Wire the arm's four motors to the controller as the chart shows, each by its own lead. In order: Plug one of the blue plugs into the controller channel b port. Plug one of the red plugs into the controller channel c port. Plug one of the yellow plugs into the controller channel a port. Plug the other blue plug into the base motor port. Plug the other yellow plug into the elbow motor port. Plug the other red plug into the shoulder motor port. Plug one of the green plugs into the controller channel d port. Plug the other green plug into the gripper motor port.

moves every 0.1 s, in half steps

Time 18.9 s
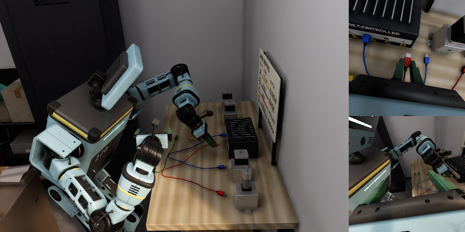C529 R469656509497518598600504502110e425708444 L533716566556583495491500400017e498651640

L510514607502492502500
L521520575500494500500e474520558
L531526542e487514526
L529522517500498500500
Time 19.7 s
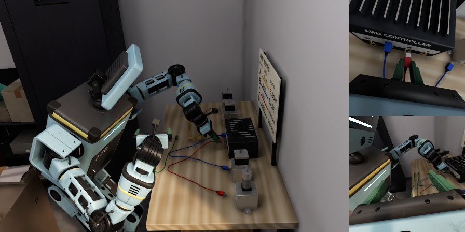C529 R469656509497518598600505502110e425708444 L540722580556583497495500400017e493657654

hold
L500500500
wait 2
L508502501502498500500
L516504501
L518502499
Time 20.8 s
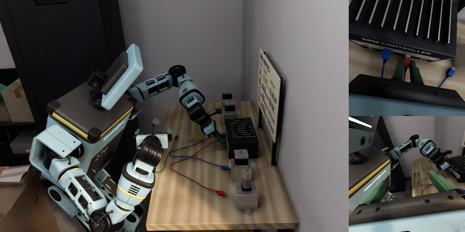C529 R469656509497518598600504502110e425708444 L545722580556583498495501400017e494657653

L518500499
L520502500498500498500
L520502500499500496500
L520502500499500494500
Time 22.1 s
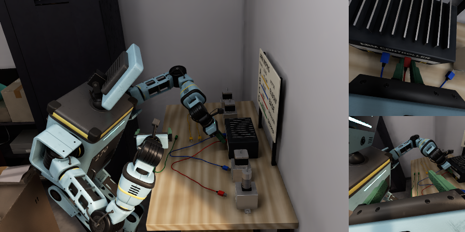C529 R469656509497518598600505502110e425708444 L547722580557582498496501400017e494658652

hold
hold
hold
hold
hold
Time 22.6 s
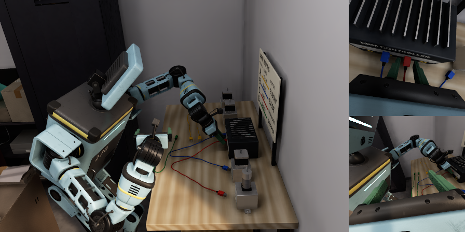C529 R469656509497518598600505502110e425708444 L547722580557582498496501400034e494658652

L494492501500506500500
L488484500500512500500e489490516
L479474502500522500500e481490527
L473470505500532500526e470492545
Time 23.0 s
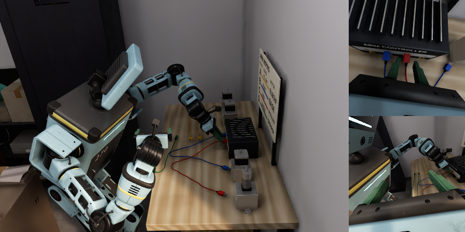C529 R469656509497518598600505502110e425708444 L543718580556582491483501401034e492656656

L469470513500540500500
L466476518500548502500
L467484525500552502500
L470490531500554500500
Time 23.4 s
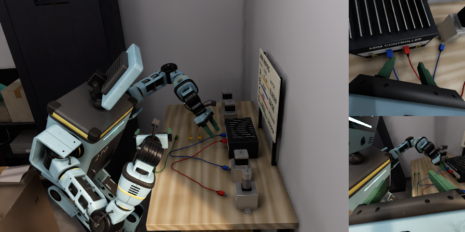C529 R469656509497518598600504502110e425708444 L536713585549582471449500414060e482659669

L469498535500556500500
L467502537502556502500
L467504537502556502500
L467508537500556500500
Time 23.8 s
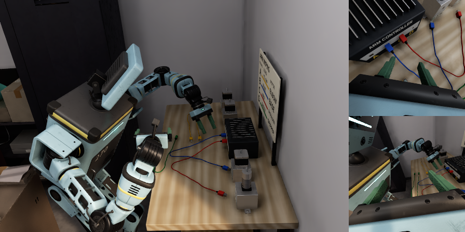C529 R469656509497518598600504502110e425708444 L529714593532583454418500442060e470666681

L467512539500556500500
L466516541502556500500
L467518535502552500500
L470518529500544500500
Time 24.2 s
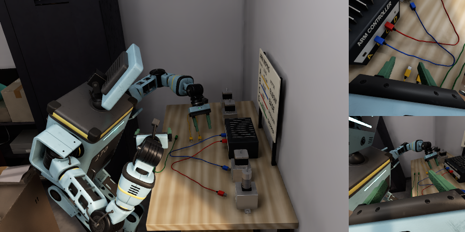C529 R469656509497518598600505502110e425708444 L522717601513583445402500478060e463671686

L475522528500536500500
L477524526502526500500
L482520519502516500500
L490516512500510500500
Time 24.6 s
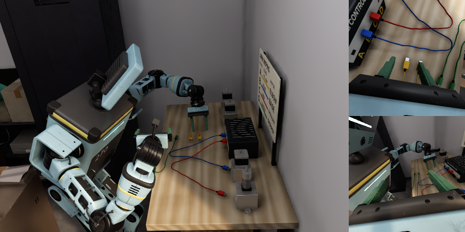C529 R469656509497518598600505502110e425708444 L518722606503583444400501495060e459673688

L495510507500506500500
L495506503500504500500
hold
hold
hold
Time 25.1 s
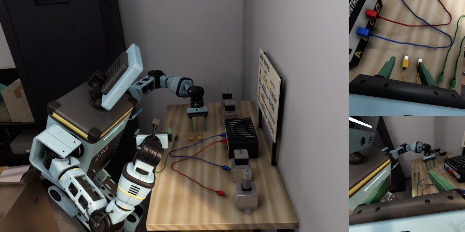C529 R469656509497518598600504502110e425708444 L517723607502583444400500498060e459673688

L500512500500498500474
L498524498
L498534498
L498538500500498500500
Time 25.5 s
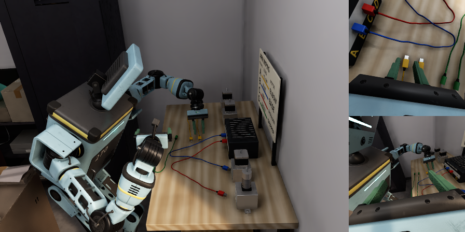C529 R469656509497518598600504502110e425708444 L517727606502583444400500497034e459674688

L500534500
L500526500
L500514500
hold
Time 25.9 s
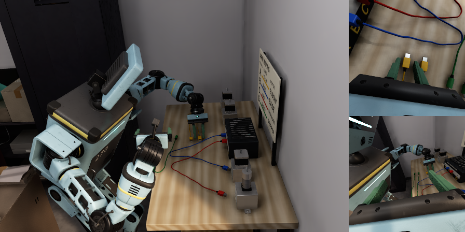C529 R469656509497518598600505502110e425708444 L517733606503583444400500496034e459674688

hold
L500500500502500500466
hold
hold
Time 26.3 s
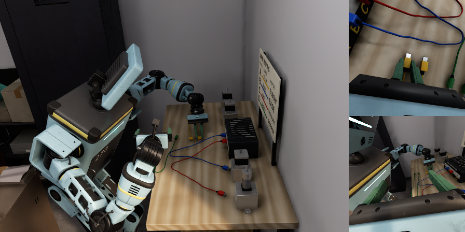C529 R469656509497518598600505502110e425708444 L517733606503583445400500496017e460674688

hold
hold
hold
L502484500498494500500
L504466501498486500500
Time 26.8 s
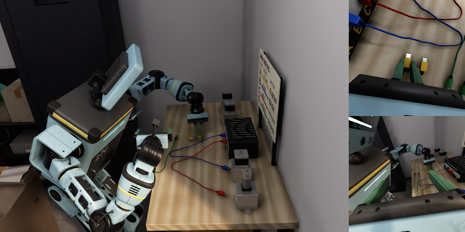C529 R469656509497518598600505502110e425708444 L517731606504583444400500493017e459674688

L508444499500478500500
L516432499500472500500
L522440500500460500500
L524460500500450502500
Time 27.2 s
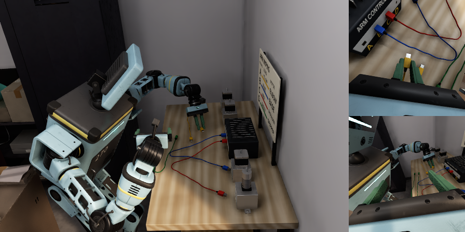C529 R469656509497518598600505502110e425708444 L521718606518583447406500467017e456674689

L524478500500444500500
L524488502500442500500
L524492504500442500500
L526496503500442500500
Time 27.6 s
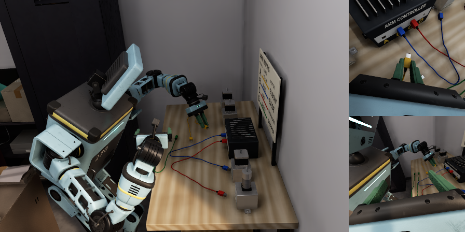C529 R469656509497518598600505502110e425708444 L526715607538583460428500431017e457673689

L528498503500442500500
L528500503500442500500
L526502504500442500500
Re500500500 L521504506500442498500e541480477
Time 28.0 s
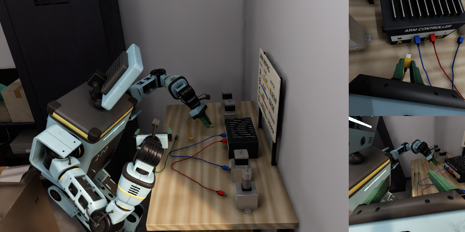C529 R469656509497518598600505502110e425708444 L532716608552583480464500407017e464671685

L519506505500448500500
L519506505498456500500
L526520503500468500500
L536526500500482500500
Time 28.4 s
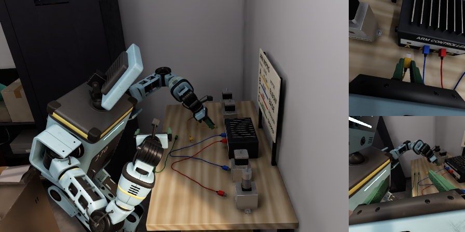C529 R469656509497518598600504502110e425708444 L537719608556583496492500400017e472667680

L533524500500492500500
L520518500500496500500
L510508500
L504504499500498500500
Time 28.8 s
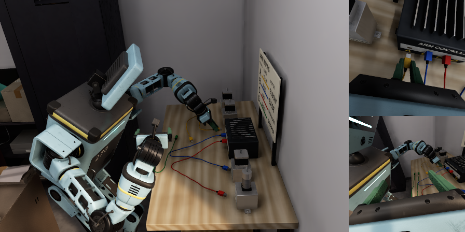C529 R469656509497518598600504502110e425708444 L541722608556583497495500400017e475667677

hold
hold
L500500500
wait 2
L510500500500498502500
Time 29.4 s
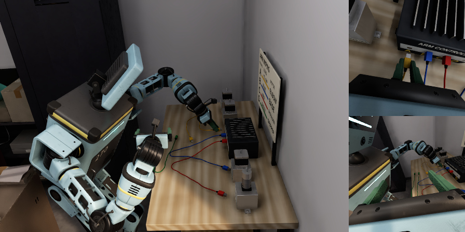C529 R469656509497518598600505502110e425708444 L542722608555583498496500400017e476667677

L518500501
L518502499500498502500
L516502499
L516500501
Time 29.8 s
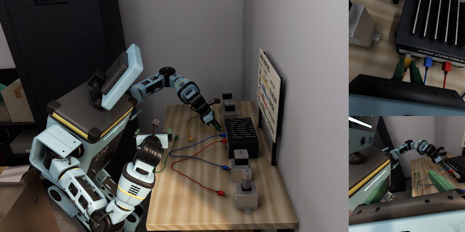C529 R469656509497518598600505502110e425708444 L546722608554584498497500400017e478666675

L514500500
L514500498
L518500499498500498500
L520500500
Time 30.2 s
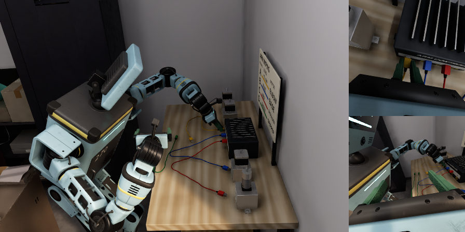C529 R469656509497518598600504502110e425708444 L548722608554584498497499400017e479666674

L520500500501500496500
L520500500501500494500
L516500501499500494500
hold
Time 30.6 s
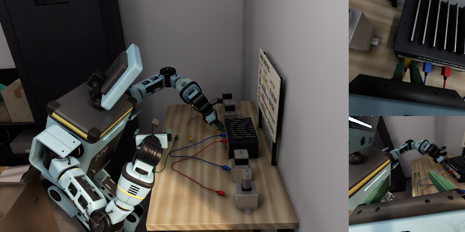C529 R469656509497518598600504502110e425708444 L549722608555583498497500400017e479666673

hold
hold
L506500501
L500500500500500500500
L498498500
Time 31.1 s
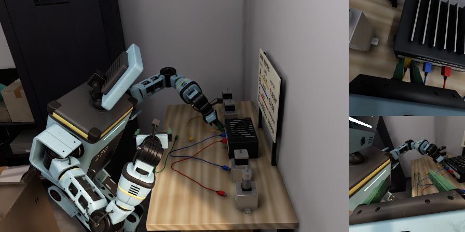C529 R469656509497518598600505502110e425708444 L549722608555584498497500400017e479666674

L498500500500500500517
hold
hold
L498500500
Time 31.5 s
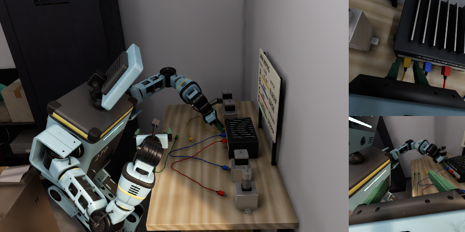C529 R469656509497518598600504502110e425708444 L549722608555584498497500400034e479666674

hold
hold
hold
L490488500500504500500e491492505
L480476499500508500526
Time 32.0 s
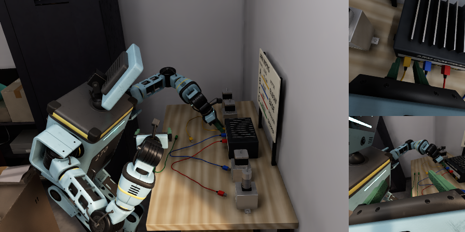C529 R469656509497518598600505502110e425708444 L548722608555584497495500400034e478666674

L467466480500514498500
L461462455500520498500
L470470418500526498500
L482484385500528498500e550468448
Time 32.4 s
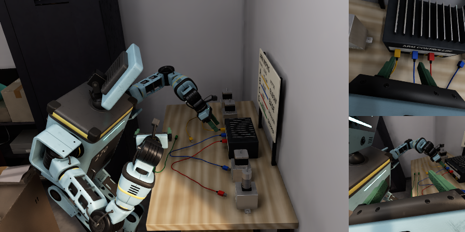C529 R469656509497518598600504502110e425708444 L541714598555583489481500402060e479663674

L491496368500530498500
L498500364498530498500
L505508365498530500500
L511512368498530498500e556490402
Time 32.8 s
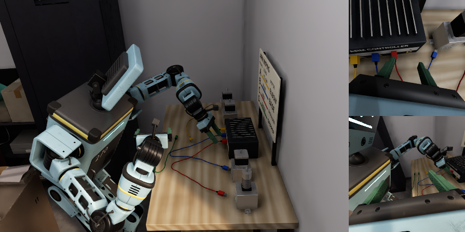C529 R469656509497518598600504502110e426708444 L540714569552582477460500408060e492658655

L514518376498526498500e547494407
L513522391498524498500e535498415
L511526417498520500500
L508526443498514500500
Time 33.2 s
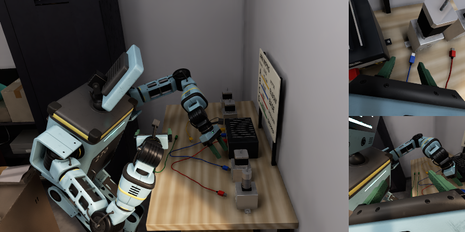C529 R469657508497518598600505502110e426708444 L542719546548582468444500417060e500658637

L509516463498508498500
L503518480500506498500
L502510490
L501506496
